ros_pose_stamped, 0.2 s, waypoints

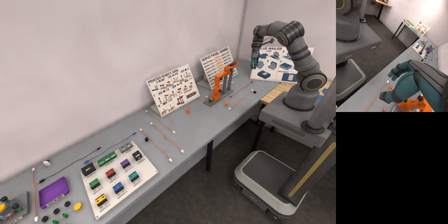R 380 -67 305, -14 -16 -98, -19 97 -14, 39, tips 12 14 105, 20 65 105, 6 65 105. Base. Camera -98 996 785, 66 -42 -62, -61 -79 -11
pose: {position: {x: 0.3796, y: -0.0674, z: 0.3051}, orientation: {x: 0.089, y: -0.990, z: 0.076, w: 0.076}}
gripper: {position: 0.0391}
thumb: {thumb_x: 0.0125, thumb_y: 0.0137, thumb_z: 0.1049}
index: {index_x: 0.0197, index_y: 0.0652, index_z: 0.1052}
middle: {middle_x: 0.0056, middle_y: 0.0655, middle_z: 0.1054}
base: {forward: 0.0000, left: 0.0000, turn_left: 0.000}

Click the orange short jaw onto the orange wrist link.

pose: {position: {x: 0.3818, y: -0.0627, z: 0.2928}, orientation: {x: 0.058, y: -0.994, z: 0.071, w: 0.064}}
thumb: {thumb_x: 0.0126, thumb_y: 0.0130, thumb_z: 0.1049}
index: {index_x: 0.0197, index_y: 0.0653, index_z: 0.1052}
middle: {middle_x: 0.0055, middle_y: 0.0656, middle_z: 0.1053}
